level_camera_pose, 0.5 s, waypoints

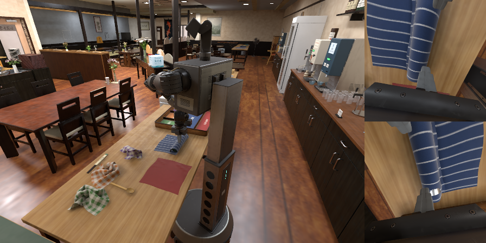R 23 749 1286, 1 100 -1, -94 1 34, 0. L -18 751 1158, 0 100 0, 93 0 -35, 0. Base. Camera 841, 0 45 89, 100 0 0
R506687571501600499406501534000 L495688540500600500593500465000 B500500500

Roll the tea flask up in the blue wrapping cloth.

R505688569501600500400501506034 L485688535500600500594500465014
